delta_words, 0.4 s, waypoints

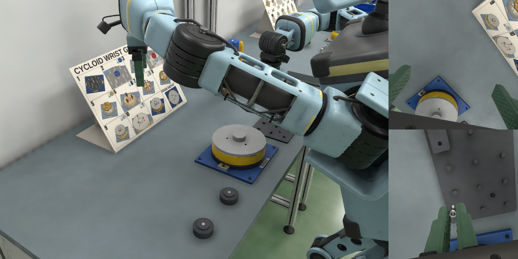R 255 587 1100, 0 100 0, 84 0 -55, 10. L -146 388 889, 0 100 0, -7 0 100, 110. Base. Camera 688, 0 54 84, 100 0 0

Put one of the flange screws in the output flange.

R left 69 up 16 near 117 tipaway 0 close 10 L up 1 tipaway 0 B500500500
